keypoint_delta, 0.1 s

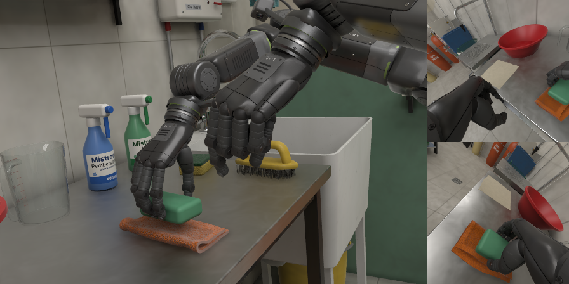R -92 247 691, 0 100 0, -62 0 -79, 54, tips 15 12 125, 21 81 125, 4 81 125, -12 81 122, -28 81 109. L 19 137 516, -14 97 22, 83 0 55, 21, tips 15 -22 124, 15 -72 125, 7 -44 75, -10 -41 66, -22 -39 59. Camera 301, -2 21 98, 100 10 0

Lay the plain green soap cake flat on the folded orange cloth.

R503515499490501489509501511t501530494i500484498m500490498r500496499l500499500 L500500500t500500500i500500500m500500500r500500500l501500500
